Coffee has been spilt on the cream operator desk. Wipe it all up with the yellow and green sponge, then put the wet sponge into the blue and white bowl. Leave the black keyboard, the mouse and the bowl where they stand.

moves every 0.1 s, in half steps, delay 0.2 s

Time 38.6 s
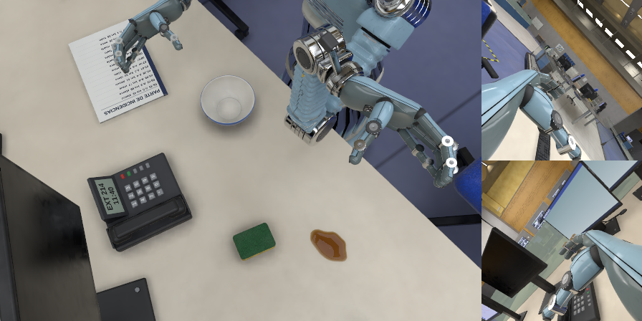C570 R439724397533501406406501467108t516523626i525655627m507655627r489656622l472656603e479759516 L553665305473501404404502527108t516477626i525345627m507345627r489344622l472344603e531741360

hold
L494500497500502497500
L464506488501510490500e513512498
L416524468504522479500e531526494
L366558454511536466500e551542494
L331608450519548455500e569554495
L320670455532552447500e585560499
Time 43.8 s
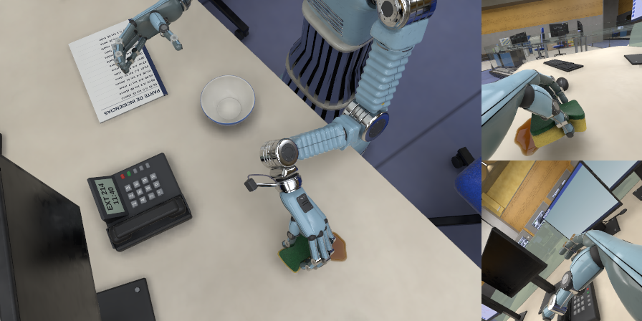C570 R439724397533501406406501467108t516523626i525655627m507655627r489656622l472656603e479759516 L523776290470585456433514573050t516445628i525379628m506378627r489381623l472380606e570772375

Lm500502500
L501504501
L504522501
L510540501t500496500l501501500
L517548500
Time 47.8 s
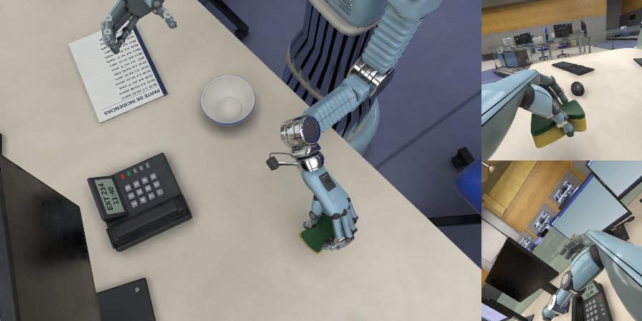C570 R439704397534501406406501466108t516523626i525655627m507655627r489656622l472656603e494750502 L535767300470585456432514572048t517444628i525380628m506379627r489382623l472381606e573758399

hold
L489496520501508499500e520504500
L475494543500518497500e545506497
L465494564499526499500e564504492
L456494577500532500500e571498482
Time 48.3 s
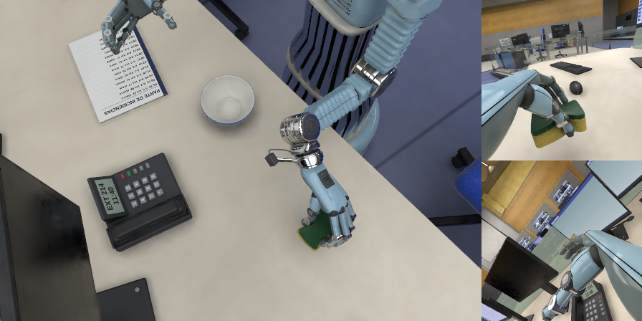C570 R439704397534501406406501466108t516523626i525655627m507655627r489656622l472656603e494751502 L532767304469585458437515576048t517444628i525380628m506379627r489382623l472381606e578759399

L452496584500534497500e559496488
L450496585501534496500e540500508
R500500500 L450496585503536497500e527502521
L450494585501536499500e523502522
L450494585501536499500e520502520
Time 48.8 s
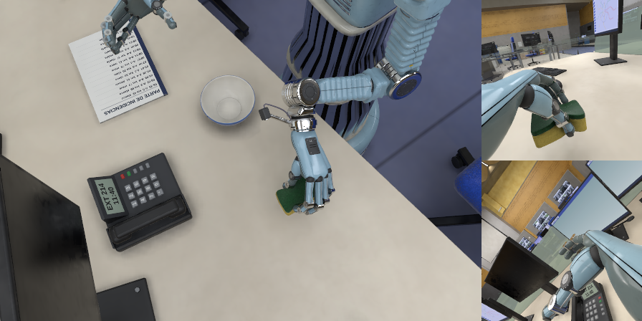C570 R439704397534501406406501466108t516523626i525655627m507655627r489656622l472656603e494751502 L520766325460586467461516590048t517444628i525380628m506379627r489382623l472381606e590759398

L449494587501536499500e516502515
L449494587501534499500
L449494584500534497500
L449494584500536497500
L449494584501536499500
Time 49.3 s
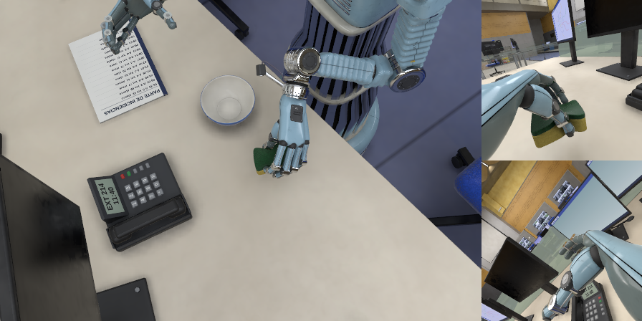C570 R439704397534501406406501466108t516523626i525655627m507655627r489656622l472656603e494751502 L504764351453587483495517598048t517444628i525380628m506379627r489382623l472381606e594759404

L449494584501536499500
L447492585501536499500
L447492585501536499500e484498482
L447494585500536497500e477496466
L450496583500534497500e471498472
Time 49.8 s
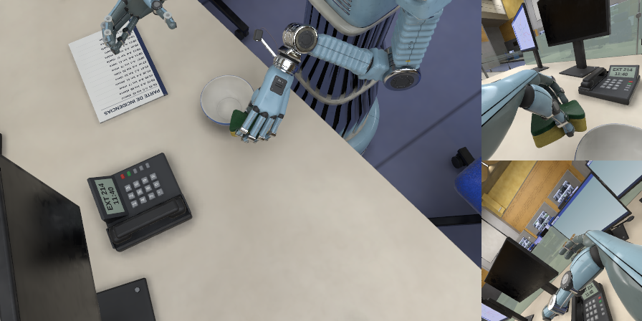C570 R439704397534501406406501466108t516523626i525655627m507655627r489656622l472656603e494751502 L490763375452588499528516595048t517444628i525380628m506379627r489382623l472381606e592759403

L453494577501532499500
L461494566501526499500
L472496546501520499500
L486496523500512500500
L496498507
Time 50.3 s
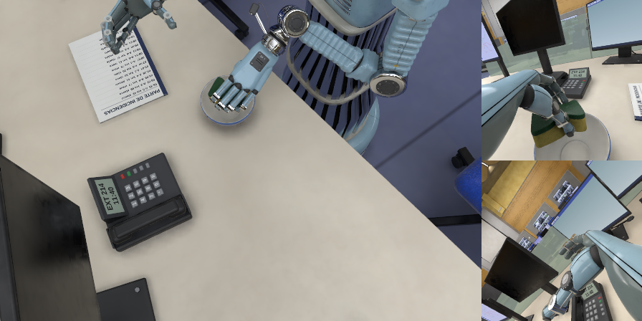C570 R439704397534501406406501466108t516523626i525655627m507655627r489656622l472656603e494751502 L478762395456589511552516584048t517444628i525380628m506379627r489382623l472381606e585759400

hold
L500500500
L500502500
L501518501
L501536501
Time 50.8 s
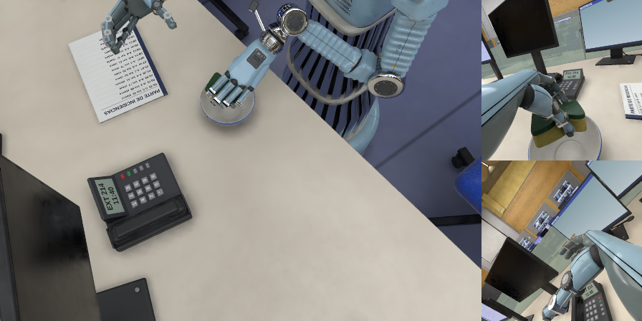C570 R439704397534501406406501466108t516523626i525655627m507655627r489656622l472656603e494751502 L478762396456589512554516583048t517444628i525380628m506379627r489382623l472381606e584759399

L500544500
L500544500
L501542501
L501540501
L500538500
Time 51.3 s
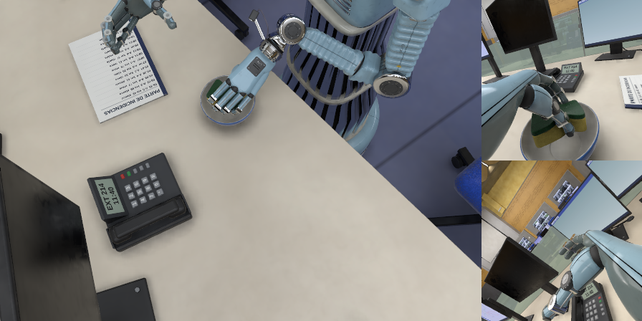C570 R439704397534501406406501466108t516523626i525655627m507655627r489656622l472656603e494751502 L478773396456589512554516583048t517444628i525380628m506379627r489382623l472381606e589759399

L500532500
L500518500
hold
hold
hold
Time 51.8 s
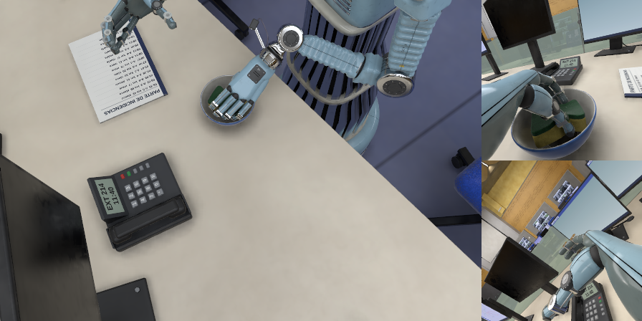C570 R439704397534501406406501466108t516523626i525655627m507655627r489656622l472656603e494751502 L477780396456589512554516583048t517444628i525380628m506379627r489382623l472381606e590759399

Lt499498500i499500500m500500499r500501500l500499500
Lt499504500i500494500m500495500r500493500l500492501
Lt499510500i500488500m500489500r500485500l500486501
Lt500511500i500488500m500488501r500485500l500485500
Lt500509500i500491500m500491500r500488499l500490499
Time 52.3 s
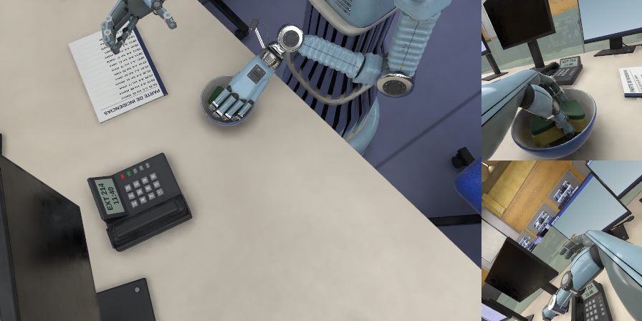C570 R439704397534501406406501466108t516523626i525655627m507655627r489656622l472656603e494751502 L478780396456589512554516583059t516449628i525373628m506373627r488374623l472372607e590759399

Lt500506500m500496500r500495499
Lt500502500i500499500
Lt500499500m500501500
L500488500t500501500i500499500m500500499r500504500l500503500
L500466500t500499500i500501500m500501500r500505500l500504500
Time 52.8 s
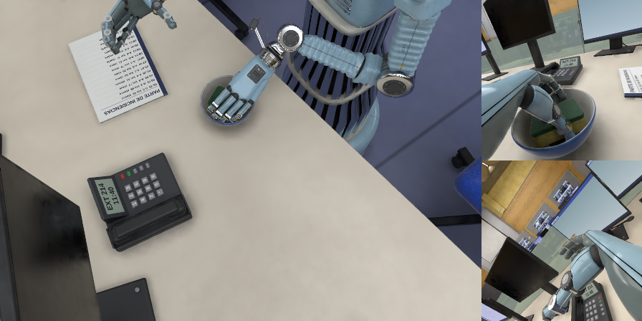C570 R439704397534501406406501466108t516523626i525655627m507655627r489656622l472656603e494751502 L477780396456589512554516583076t516458628i525365628m506365628r489364622l472362606e590759399

L500446500t500498500i500502500m500501500l500504500
L500434500t500497500r500502500
L501428501t500501500i500500499r500502500l500501500
L501426501t500501500m500499500r500496500l500495500
L499422501i500499500l500495500
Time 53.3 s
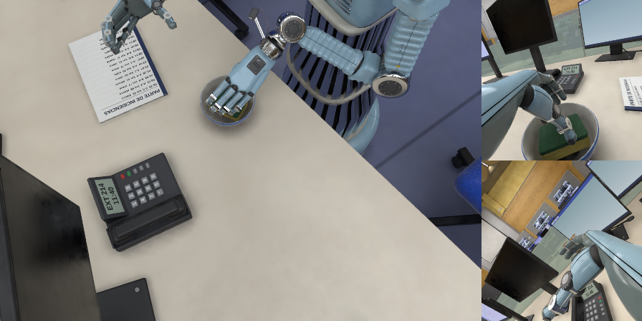C570 R439704397534501406406501466108t516523626i525655627m507655627r489656622l472656603e494751502 L478765396456589512554516583073t516456628i525367628m506366627r489370622l472367606e586759399

L499414501
L500422503
L501440501500500500500
L500462500
L499484501
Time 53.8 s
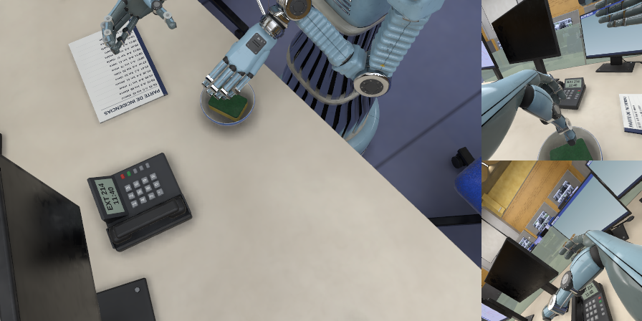C570 R439704397534501406406501466108t516523626i525655627m507655627r489656622l472656603e494751502 L478746396456589512554516583075t516457628i525365628m506365627r489365622l472362606e575759400

hold
hold
hold
hold
hold
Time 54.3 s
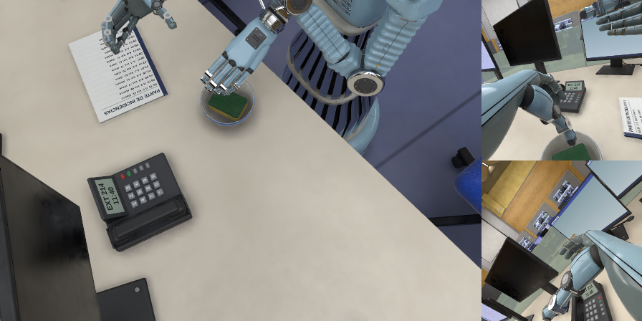C570 R439704397534501406406501466108t516523626i525655627m507655627r489656622l472656603e494751502 L477742397456589512554516583075t516457628i525366628m506365627r489365622l472362606e571758400

hold
hold
hold
hold
hold
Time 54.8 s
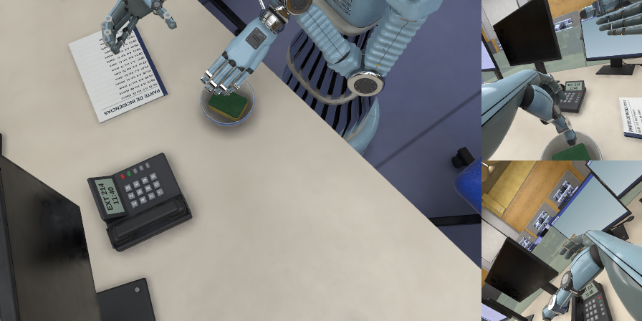C570 R439704397534501406406501466108t516523626i525655627m507655627r489656622l472656603e494751502 L477742397456589512554516583075t516457628i525366628m506365627r489365622l472362606e571758400

hold
hold
hold
hold
hold
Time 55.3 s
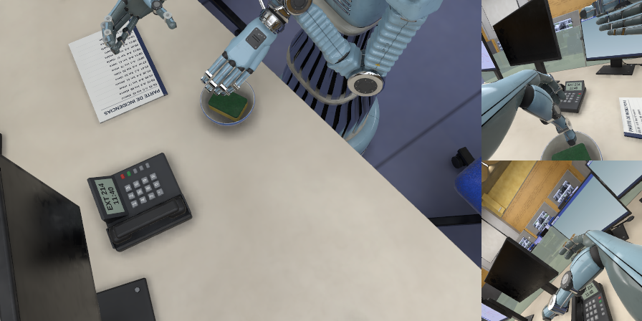C570 R439704397534501406406501466108t516523626i525655627m507655627r489656622l472656603e494751502 L477742397456589512554516583075t516457628i525366628m506365627r489365622l472362606e571758400

done
